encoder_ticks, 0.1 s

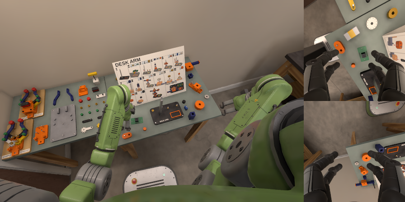R joints 51 -26 58 87 129 146 -8, 334 -459 199, 17 -1 -98, 13 99 1, 73, tips 18 -48 147, 18 41 147, -18 41 147, -18 -41 147. L joints -23 -11 34 85 128 138 -50, 419 55 106, 0 0 -100, 94 -35 0, 80, tips 18 49 147, 18 -46 147, -18 -46 147, -18 46 147. Torso joints 820. Base. Camera 97 -15 849, 48 -9 -87, -19 -98 0
2627,1752,2707,3038,3520,3706,1951,73,18,-48,147,18,41,147,-18,41,147,-18,-41,147,1791,1919,2433,3015,3504,3613,1476,80,18,49,147,18,-46,147,-18,-46,147,-18,46,147,820,0,0,2048

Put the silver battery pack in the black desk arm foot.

2625,1751,2706,3042,3521,3703,1954,61,18,-39,147,18,38,147,-18,38,147,-18,-38,147,1831,1952,2355,3024,3547,3550,1719,69,18,47,147,18,-47,147,-18,-47,147,-18,47,147,820,0,0,2048
